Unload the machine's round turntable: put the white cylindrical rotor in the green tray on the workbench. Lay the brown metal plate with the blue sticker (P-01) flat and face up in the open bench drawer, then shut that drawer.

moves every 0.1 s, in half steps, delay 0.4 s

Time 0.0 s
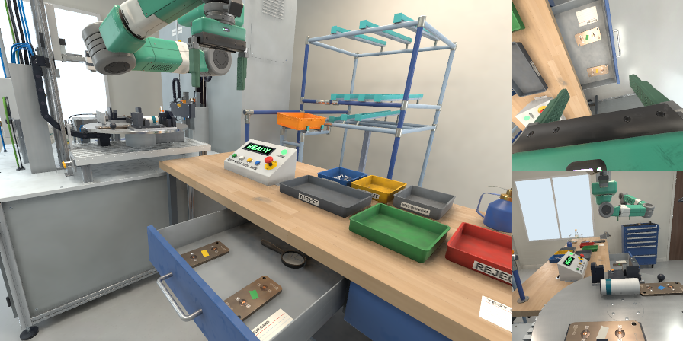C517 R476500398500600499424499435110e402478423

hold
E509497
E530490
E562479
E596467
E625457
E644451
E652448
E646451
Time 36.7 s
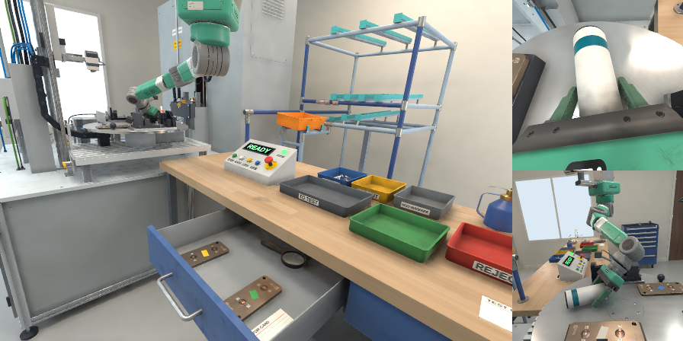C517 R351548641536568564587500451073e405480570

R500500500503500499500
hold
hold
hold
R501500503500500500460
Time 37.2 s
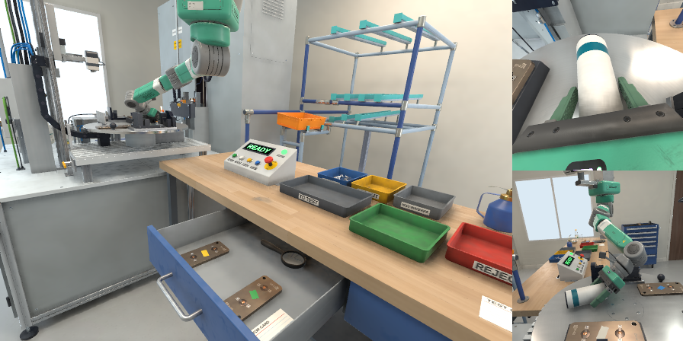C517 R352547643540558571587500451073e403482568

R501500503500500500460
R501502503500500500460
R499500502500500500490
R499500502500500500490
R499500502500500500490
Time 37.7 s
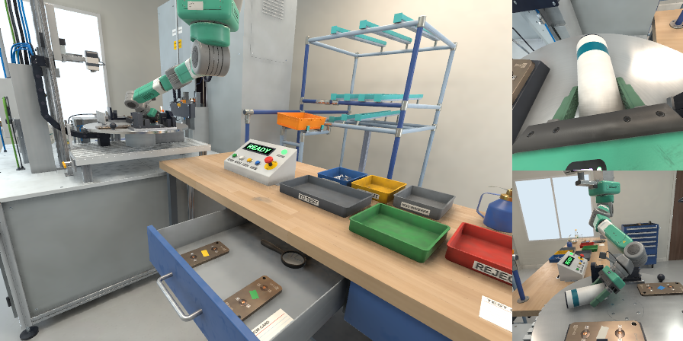C517 R352547643540558571587500451059e403482568

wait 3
R499498502
R499494502
R499490502497498501500
R501486503
R501484503495498502500
R501482503492498504500
R501482503490498505500
R503482503489496507500
R503482503489496507500
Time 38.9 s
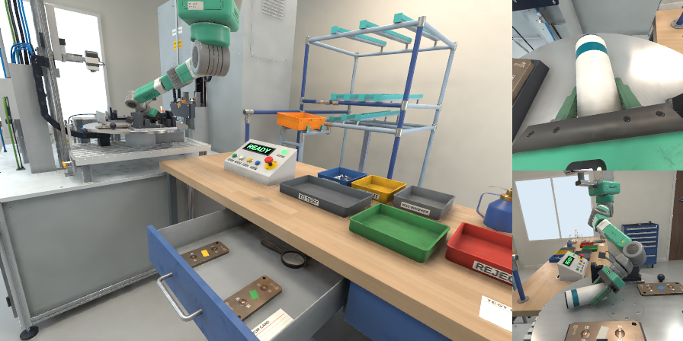C517 R352547642538559571588500452060e404482569

R503482503487496506500
R502484505487496506500
R503476503489496507500e522472515
R503476503489496507500
R501476503488496504500
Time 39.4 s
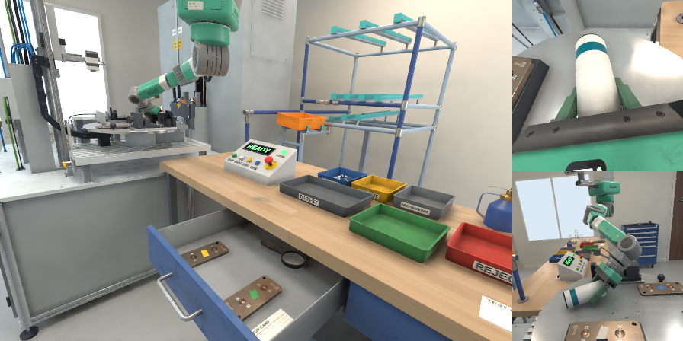C517 R353545642533567567590500456060e409478573

R501480503490496503500
R501480503490496503500
R500480504490496505500
R500480504490496505500
R500482504490496505500
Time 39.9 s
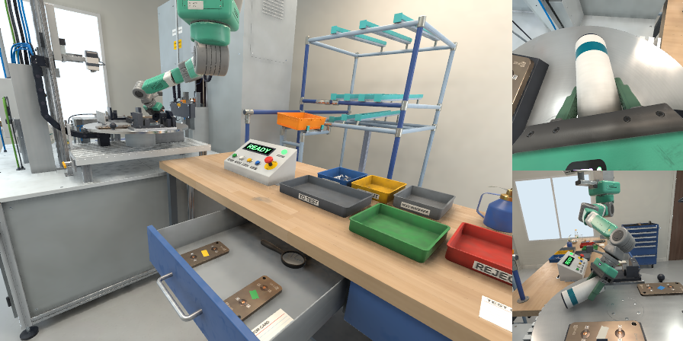C517 R354543643527575560592500460060e415474576

R500482504490496503500
R500482504490496505500
R502482505490494505500
R502482505490494505500
R500484504490494505500
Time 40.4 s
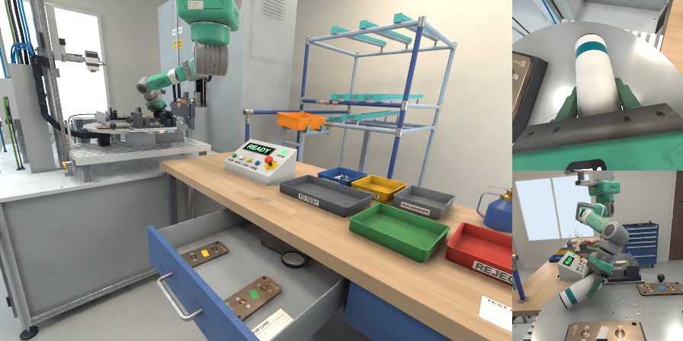C517 R355541643521582553593500464060e419472578

R502484505490496505500
R502484505488494504500
R502484507488494504500
R502484507488496504500
R502486507490496503500
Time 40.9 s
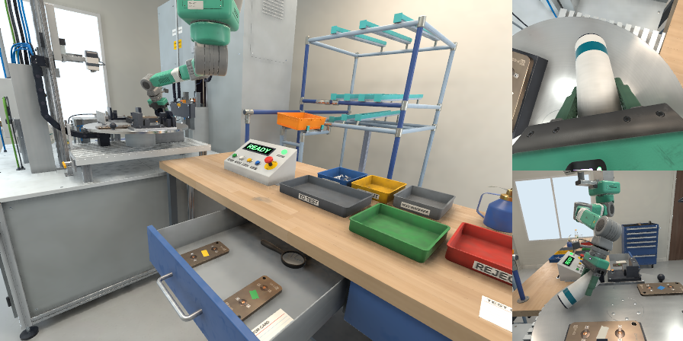C517 R356540644516587546595500468060e423471579

R500488506493496502500
R500488506495496502500
R498490506495498502500
R498490506
hold
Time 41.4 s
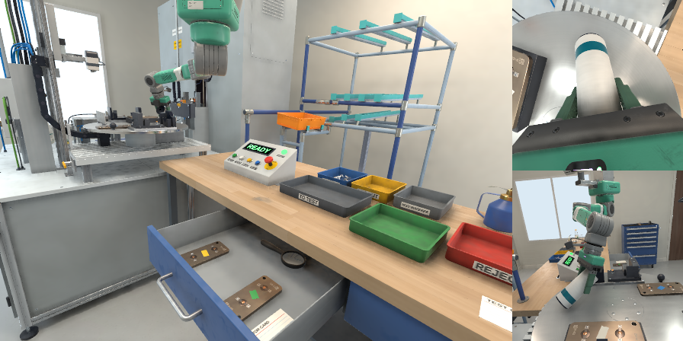C517 R357538645511592537596499472060e425471580

hold
R499492504501498503500
R501492503502500505500
R501492503503500510500
R504492501501500513500
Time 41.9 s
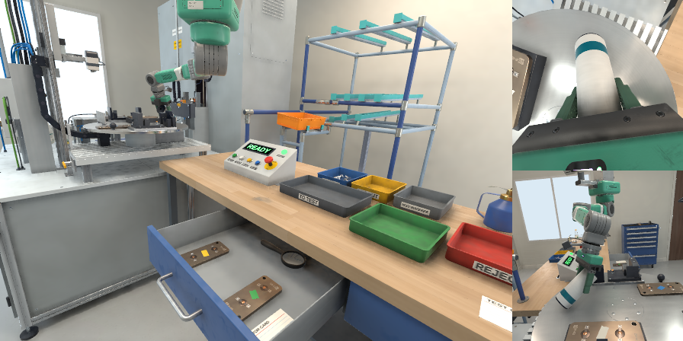C517 R357538645511593535596499473060e424471580

R508492503503500516500
R508492503502500518500
R509492503502502518500e549492512
R509492503502502518500e544492508
R509492503502502518500
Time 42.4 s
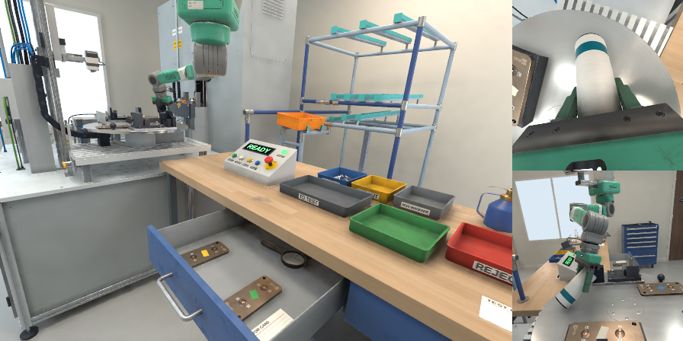C517 R358538645504593536596506473060e430471582

R509492503500502517500
R509492503500502517500
R509494503501504515500
R511494504500504517500
R511494504498504516500
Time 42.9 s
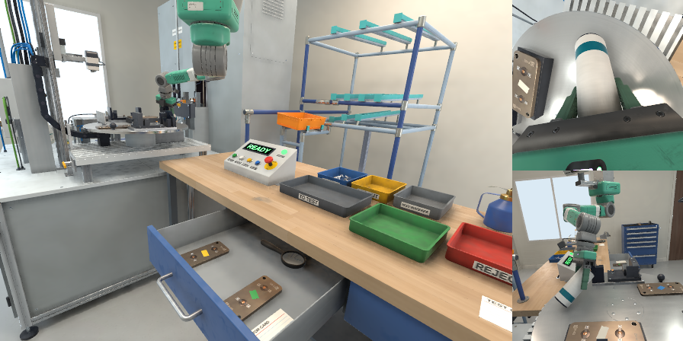C517 R360538645489592539594522474060e443471584

R514494503500502517500
R514494503498502516500
R514492503498504516500
R514492503496504516500
R512492502496504516500e531506497
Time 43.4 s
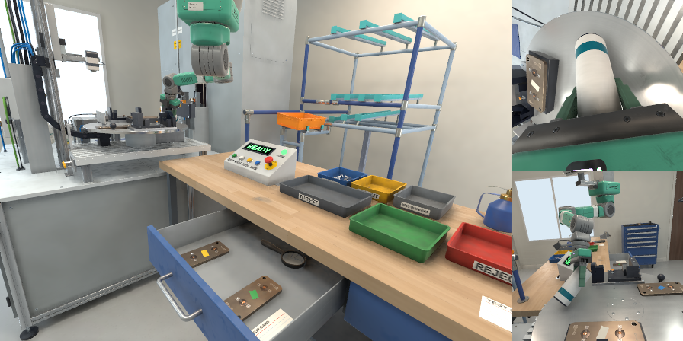C517 R362537645475588540589537473060e454474585

R512492502496504516500e534506495
R513494500496504516500e529514496
R513492500496504516500e532516495
R513492500495504513500e523512496
R512492502494504511500e518510496
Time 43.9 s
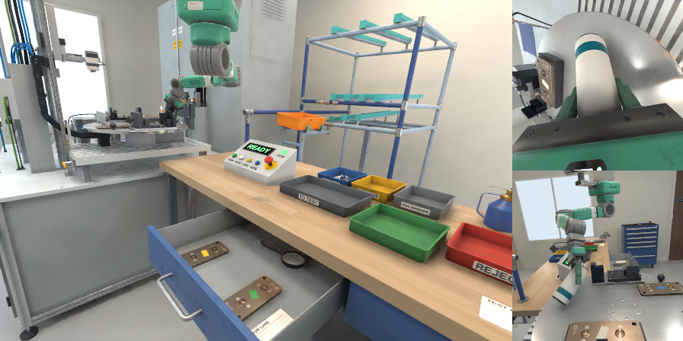C517 R365537645461583539581552472060e466478584

R510494502495504507500e511504498
R508494501496504505500e510506497
R506494500497504501500e502498501
Re499494502
hold
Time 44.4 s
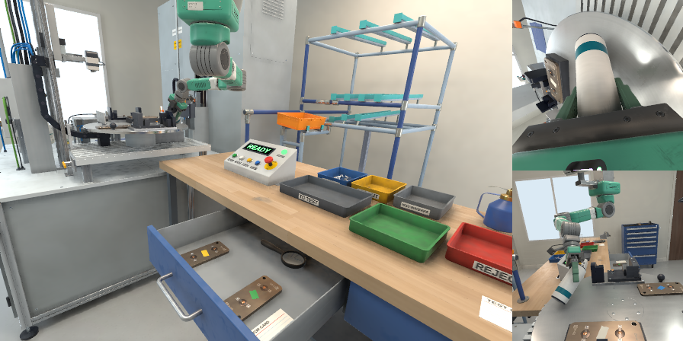C517 R367536645451578538574561471060e472483582

hold
hold
R506494500496504500500
R506494500497504503500
R508494501496506505500
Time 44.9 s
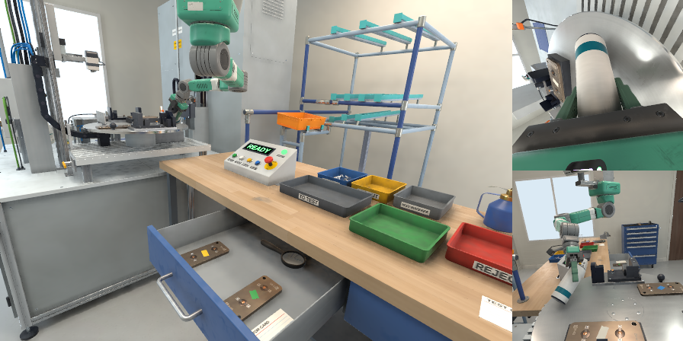C517 R367536645449577538572562470060e473483582

R508494503497508508500
R508494503496508511500
R509496503495510513500
R509496503494510515500
R509496503494510515500
R509496503494510515500
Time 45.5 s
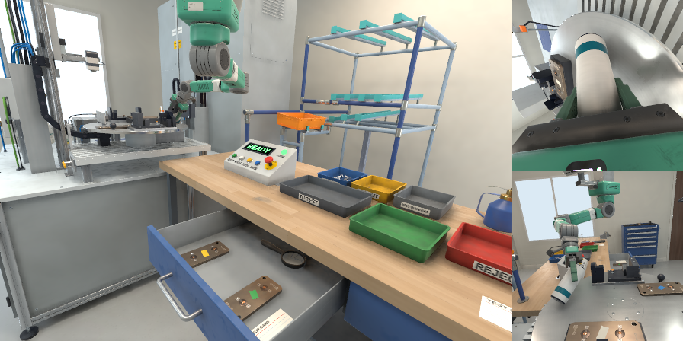C517 R368536646446575539568566468060e475485581

R509496505493510514500e514514492
R509496503493510512500e512516492
R511496504493510514500e514516490
R511496504494510515500e512520490
R511496506493510514500e512518490
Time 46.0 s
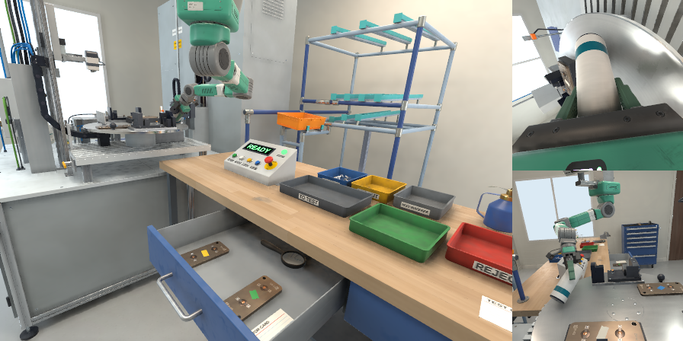C517 R369536646438567541556575464060e481492578

R509496505493510514500e508522490
R509498505493508514500e510520489
R509498503493508514500e509524488
R509498505493508514500e506522489
R509498505493510514500e507522488
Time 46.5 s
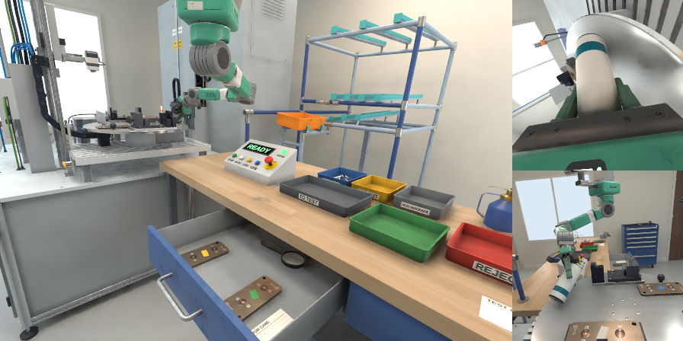C517 R370535646431558543541581458060e485499574

R509498505492510516500e504522489
R508498507491508514500
R506500507492506510500
R505500504493506506500
R503500503494506504500
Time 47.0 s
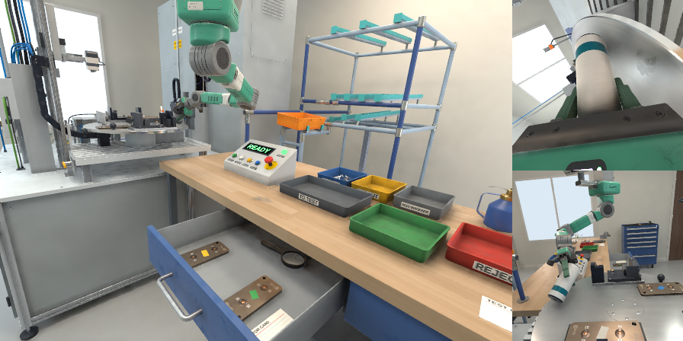C517 R372535647425548546526585454060e488506570

hold
hold
hold
hold
R501498503
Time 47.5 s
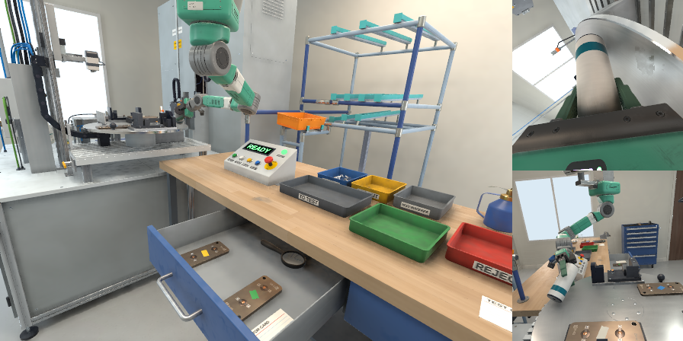C517 R373534647423542547516585451060e489509568

hold
R501494503
hold
R502492501
R502490501
R502488501
R500486500
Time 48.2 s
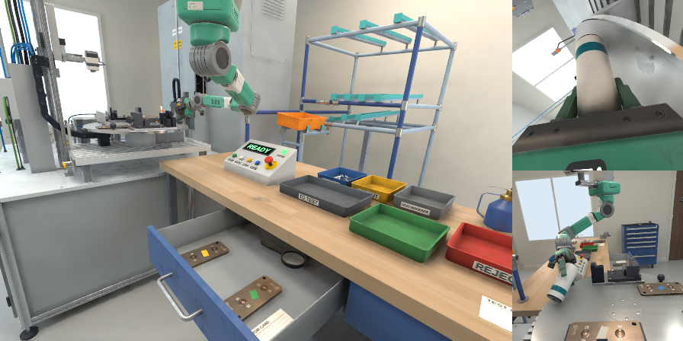C517 R373534648423543547517585450060e489509568

R500486500
R500486500
hold
hold
R499486502503500503500
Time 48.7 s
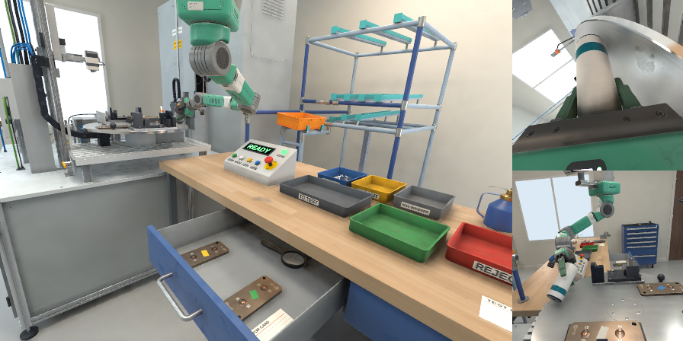C517 R373534648424545547517584448060e489508569

hold
R499486502505500504500
R499486502509500505500
R499484504511500506500
R499482504511500506500
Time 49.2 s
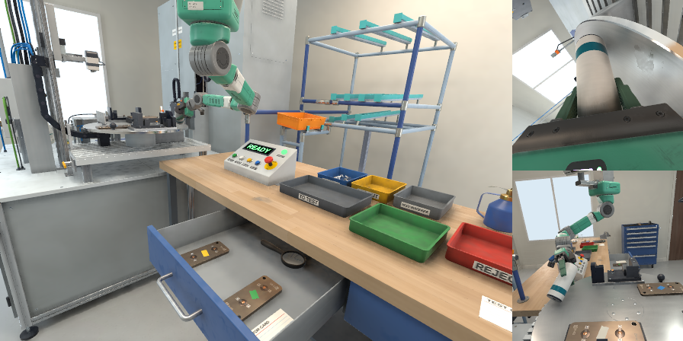C517 R373534648424545547517584448060e488508569

R498480506511500506500
R500482506512500507500
R500484506512502507500
R500484504512502507500
R499482504511500506500
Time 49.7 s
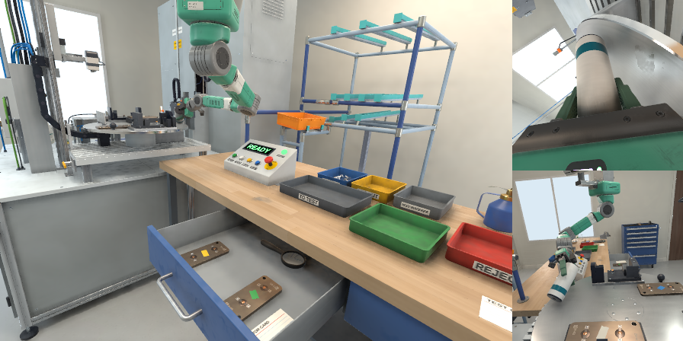C517 R373534647423541549515586451060e489510568

R499482504511500504500
R500484506509500503500
R500486504509500505500
hold
R500484506
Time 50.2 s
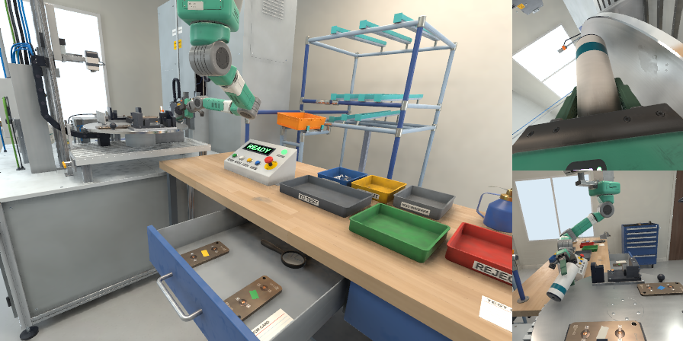C517 R373533647422536551511589455060e489513566

hold
hold
hold
R502484505
R502482505508502503500
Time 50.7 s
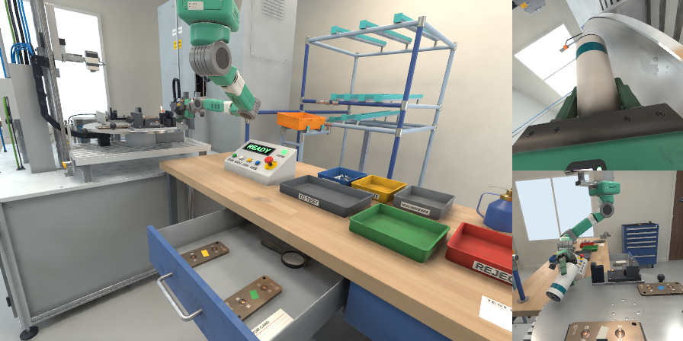C517 R373533648422534552510590457060e489514565

R505480504509504503500
R505476504509506503500
R508474503511506504500
R509470503513508505500
R512468502515510506500
R515466501513512505500
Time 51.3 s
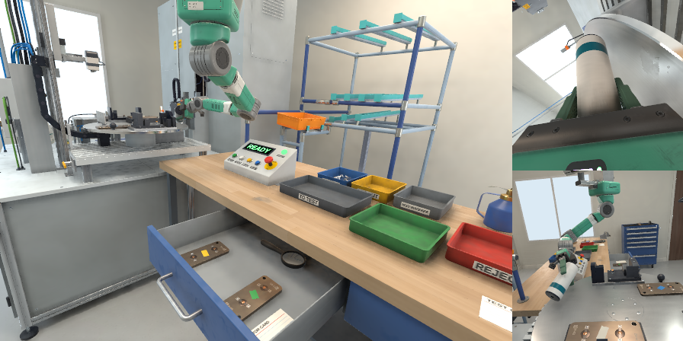C517 R374533648422533553510590458060e489516564

R518456502515512506500
R523454502517514506500
R525456503519514507500
R523462500518514504500
R527460502516514504500
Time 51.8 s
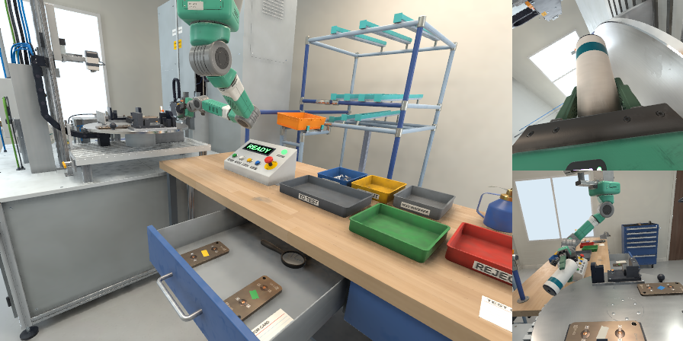C517 R377529647427529562505593463060e487525558

R530458500516516504500
R532458499516516502500
R530460498515516501500
R535458498513516500500
R539458497513516500500
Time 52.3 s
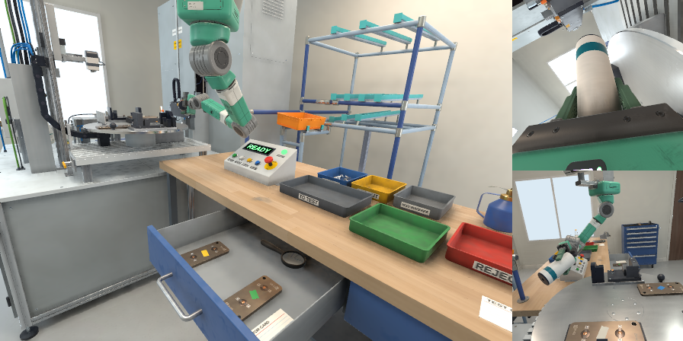C517 R384522647435521573498596471060e485535550

R543456494515516501500
R544456495515518499500
R545456493513518499500
R548458492511516498500
R551458493511516498500
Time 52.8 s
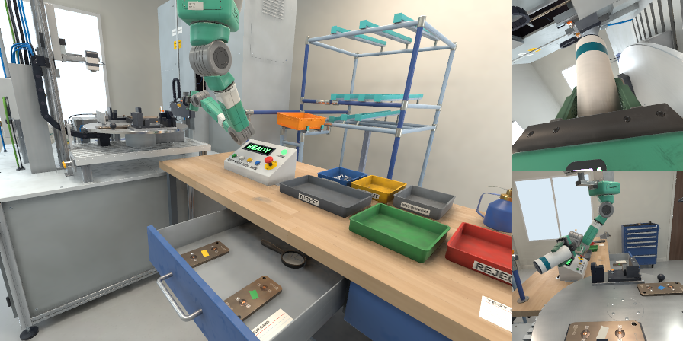C517 R393515646447515583494597478060e481542542

R555460495511518498500
R555460495511518498500
R557464496509516499500
R561468497509516499500
R560470499508518496500
